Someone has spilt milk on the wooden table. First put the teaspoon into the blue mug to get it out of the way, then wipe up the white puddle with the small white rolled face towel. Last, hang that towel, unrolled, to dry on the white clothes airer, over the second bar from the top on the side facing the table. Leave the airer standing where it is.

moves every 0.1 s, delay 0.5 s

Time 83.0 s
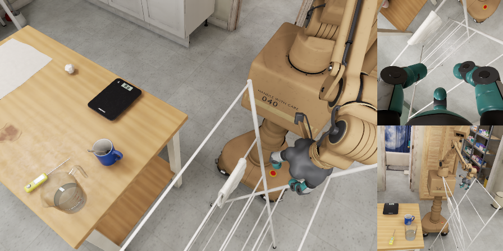C556 R563649317483597517592522467045t500467620i529517619m472516619e603556402

hold
hold
hold
hold
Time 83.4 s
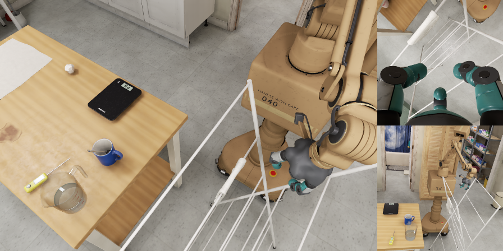C556 R563649317483597517592522467045t500467620i529517619m472516619e603556402

hold
hold
hold
hold
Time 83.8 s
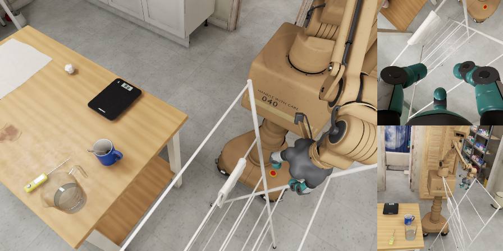C556 R563649317483597517592522467045t500467620i529517619m472516619e603556402

hold
hold
hold
hold
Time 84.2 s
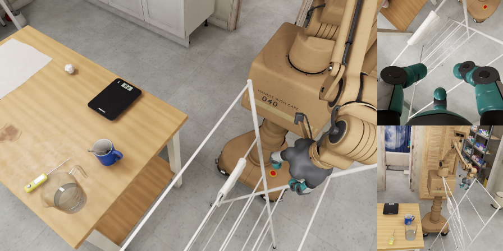C556 R563649317483597517592522467045t500467620i529517619m472516619e603556401

hold
hold
hold
hold
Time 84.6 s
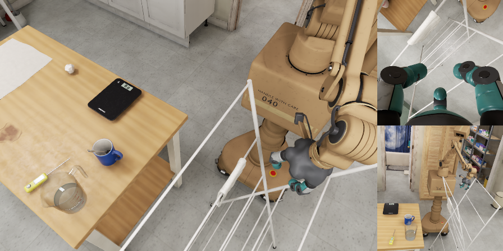C556 R563649317483597517592522467045t500467620i529517619m472516619e603556402

hold
hold
hold
hold
